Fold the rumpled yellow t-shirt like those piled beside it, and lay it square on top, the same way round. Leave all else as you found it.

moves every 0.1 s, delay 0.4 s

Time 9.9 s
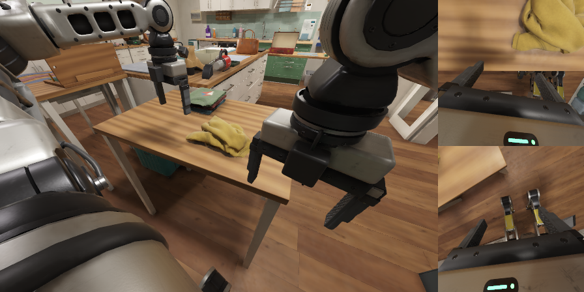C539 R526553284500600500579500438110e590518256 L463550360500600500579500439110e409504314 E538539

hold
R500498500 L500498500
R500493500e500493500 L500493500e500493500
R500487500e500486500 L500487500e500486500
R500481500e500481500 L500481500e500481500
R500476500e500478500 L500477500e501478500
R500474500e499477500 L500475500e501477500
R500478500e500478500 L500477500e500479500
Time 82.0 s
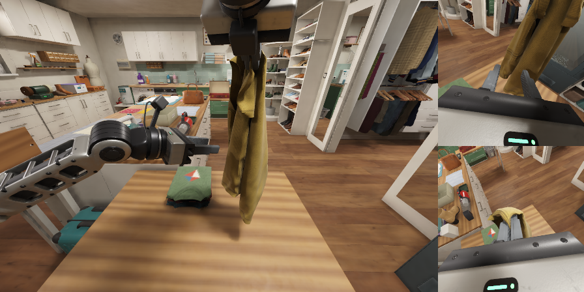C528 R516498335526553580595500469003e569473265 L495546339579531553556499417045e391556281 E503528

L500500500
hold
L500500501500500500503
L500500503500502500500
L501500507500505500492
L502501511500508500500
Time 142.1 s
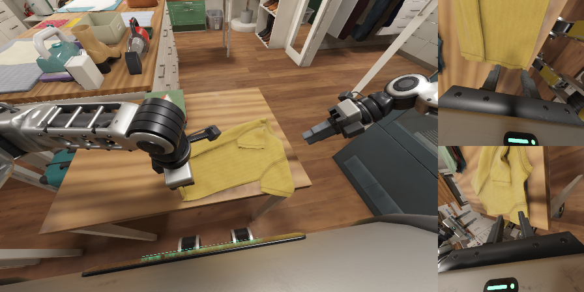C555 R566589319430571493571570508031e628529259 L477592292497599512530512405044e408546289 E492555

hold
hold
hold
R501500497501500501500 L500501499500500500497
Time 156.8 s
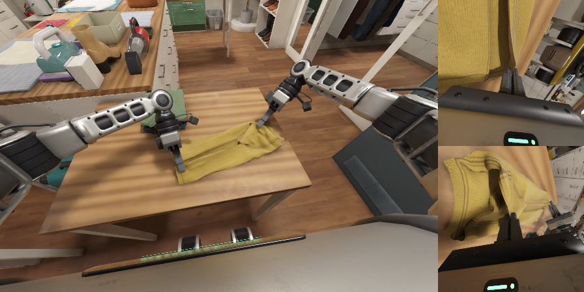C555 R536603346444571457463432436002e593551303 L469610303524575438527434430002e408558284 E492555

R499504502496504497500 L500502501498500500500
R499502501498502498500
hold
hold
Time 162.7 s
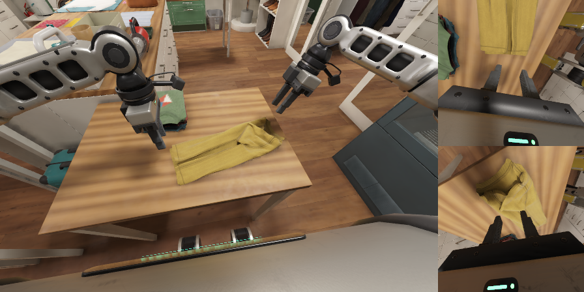C555 R546583348462591485506487401040e607539296 L460582312507599488522487403040e395538282 E492555

R480501484508486497500 L495502507501509498500
R479501485508486498500 L496502507501510498500
R479502484508486497500 L497503506502510498500
R478502484507486497500 L497504505502509498500
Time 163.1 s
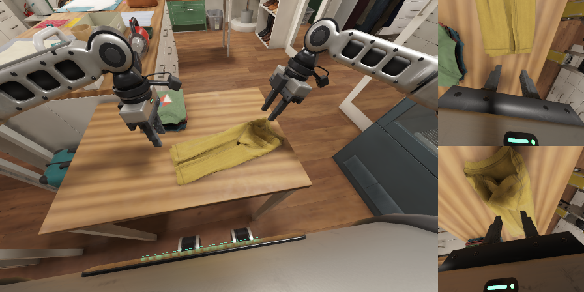C555 R537584340468594489528498404040e606538296 L457583315508599489508489401040e394538281 E492555

R478501484507485498500 L496503505501509498500
R478502485508485498500 L497503505501509498500
R478502485508486497500 L498503504502509498500
R478502484508486497500 L498503503502509498500
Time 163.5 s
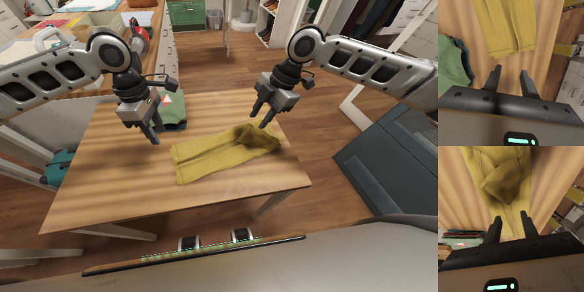C555 R528584333475597495548508412040e604539298 L456584318509599490493491401040e393539280 E492555

R478502485508486497500 L498503504502509498500
R478503486507486497500 L499504504502509498500
R478503487506485497500 L499505504502510498500
R477503486505485496500e476497514 L499505504502512498500
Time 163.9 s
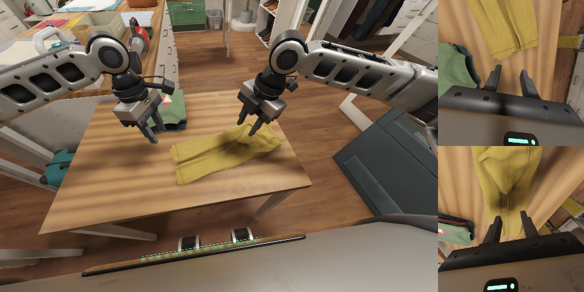C555 R518585326479598501566515426040e599540302 L454585319511599491479493402040e393540279 E492555

R475503484504485495500 L500504504502513498500
R474503484503485494500 L500504503502513498500
R472505483502485494500 L500505503502513498500
R471505483503485494500 L500506504503513498500
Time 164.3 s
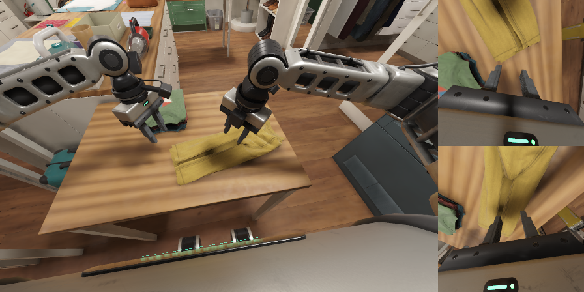C555 R509586320483598507581518445040e591541307 L454587321513599492464497407040e392541279 E492555

R470506483503485494500 L500506504503514498500
R469507483502485494500 L500506504503514498500
R469508484502485494500 L500507504503514498500
R470508485503485494500 L500508504503513498500
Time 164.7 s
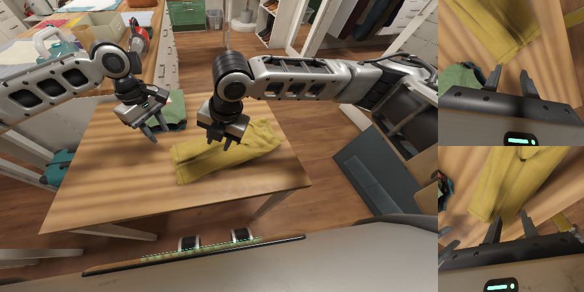C555 R497588312490599508593513466040e576540314 L454589323514599492446501416040e393542279 E492555

R472509486503485494500 L501509503502513498500e500500500
R474510487502484494500 L501509503502514498500
R476510489502484494500 L501510503503514498500
R478511490502485494500 L501513502503513498500
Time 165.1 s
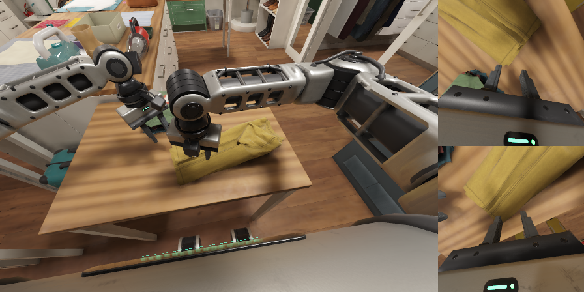C555 R484591305497599511599504488040e557540317 L454592325516599494430507429040e393543279 E492555

R482512492503485494500 L501513501503513498500
R486514494503485495500e477497494 L502514501503513498500
R490516496502488496500e484500495 L501517501502511499500
R494519498501491496500 L501520500502509499500
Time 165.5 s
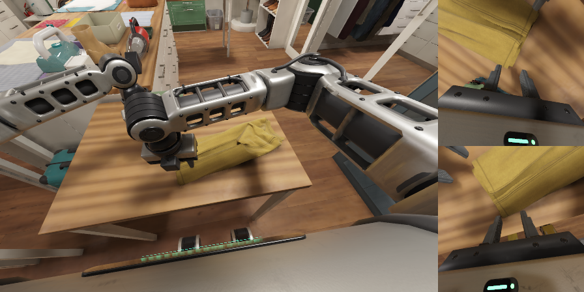C555 R472596300504599515599494512040e540541316 L454597326517598494417511445040e393544279 E492555

R496525499501494498500 L502525498501505499500
R497528500 L503528497
R498525500 L503525497
R499518500 L501518498
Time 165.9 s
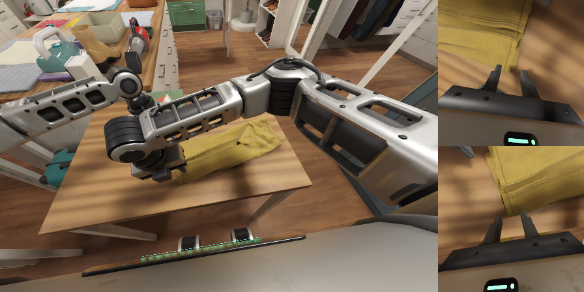C555 R467602297508598519594486531040e530540313 L455603326519598494409515462040e394547278 E492555

R499509500 L500509499
R500503500
hold
hold
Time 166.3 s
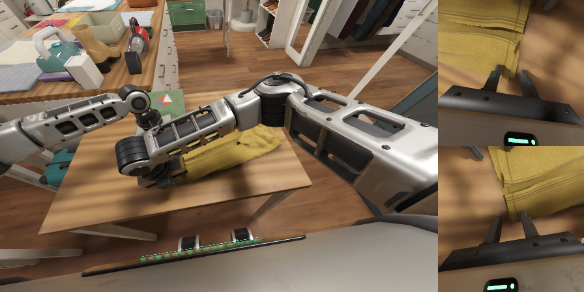C555 R466613297509597521593485534040e528546311 L456614325519598494408516464040e395552277 E492555

hold
R501497502 L500499500
R502494502 L501497500
R502495502 L502496500
R502498501 L502496500
R502500502 L502499500
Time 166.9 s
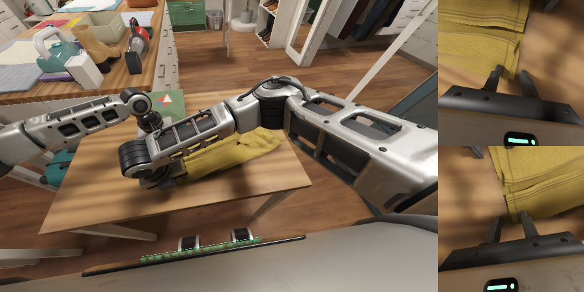C555 R466615297508598520593485534040e527547310 L456615325519598494408516464040e395553277 E492555

R502502502 L502502501
R503505502 L502505501
R503507502 L501506500
L501504500
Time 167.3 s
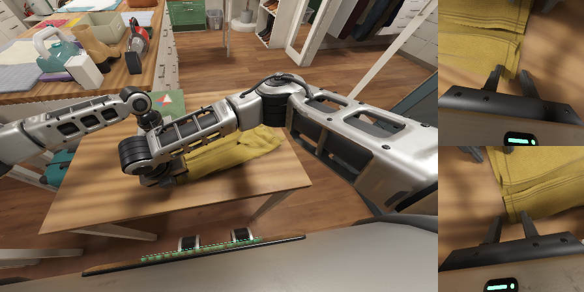C555 R467613298508598521593485534040e529546311 L456614325519598494408516464040e395552277 E492555

hold
hold
R500500500
R501500500500500500494 L501503500500500499494
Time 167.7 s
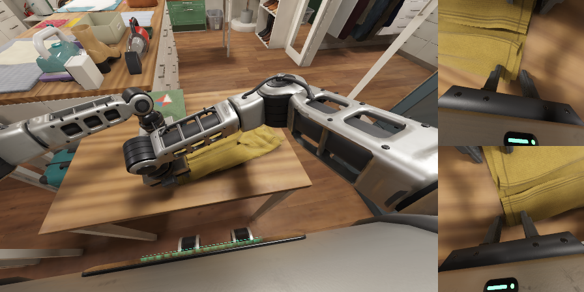C555 R468615299508598520593485534040e530547311 L457615325519598494408516464040e396553278 E492555

R502500501 L502503500
R503500502500500500488 L504502501500500499493
R504500503 L506502501
R504500502499500500481 L506502502500500499491
R503500502 L506501501500500499490
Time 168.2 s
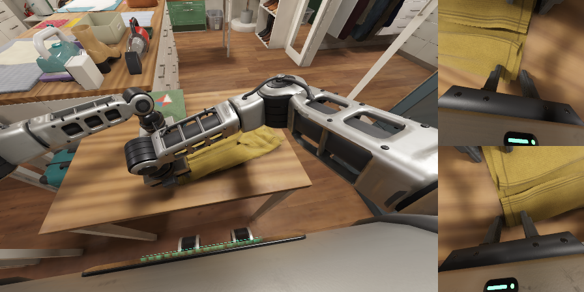C555 R468615299508598520593485534040e530547311 L457615326519598494408515464034e396553278 E492555

R503500501500500500490 L504501501500500500493
R503500501500500500490 L503501501
R503500501500500500497 L502500501500500500496
L502500501
